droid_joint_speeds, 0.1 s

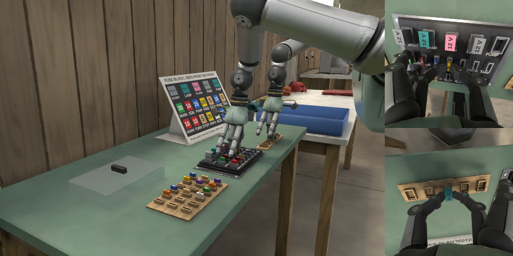R joints 119 59 -124 135 -67 5 83, 390 -240 43, 2 12 -99, 18 98 12, 9, tips 0 -15 144, 23 95 135, 0 12 146, -23 96 135. L joints 114 5 -117 102 -68 16 -96, 480 17 46, 5 12 -99, -17 -98 -12, 0, tips 0 9 143, 23 -78 144, 0 -7 145, -23 -84 143. Torso joints 681. Base. Camera 262 951 373, 36 -90 -26, -93 -37 -1

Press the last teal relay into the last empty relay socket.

[0.09, 0.00, 0.07, 0.00, -0.07, 0.13, 0.03, 1.00, 0.000, 0.000, 0.000, 0.000, -0.020, 0.008, 0.000, 0.000, 0.000, 0.000, -0.009, 0.004, -0.06, -0.03, -0.04, -0.07, 0.03, -0.03, -0.04, 1.00, 0.000, 0.000, 0.000, 0.000, 0.000, 0.000, 0.000, 0.000, 0.000, 0.000, 0.000, 0.000, 0.000, 0.000, 0.000, 0.00]
